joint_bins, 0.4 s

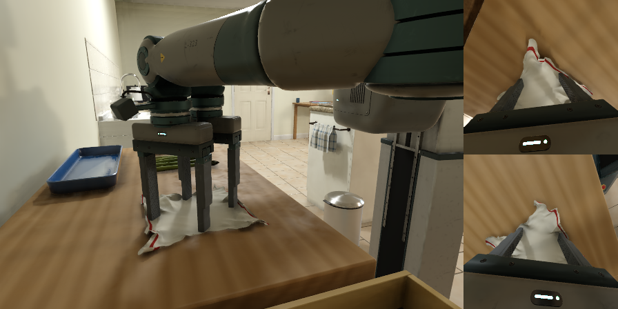R joints 90 -11 -96 77 -90 84 -153, 533 209 13, 0 1 -100, -88 48 0, 95. L joints 83 50 -86 105 85 -90 -66, 590 294 13, 0 0 -100, 86 -52 0, 95. Torso joints 677. Base. Camera 539 742 235, -10 -96 -24, -99 11 -2

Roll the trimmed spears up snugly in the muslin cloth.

128 129 128 128 129 129 131 195 128 128 128 127 129 127 122 193 128 128 128 128
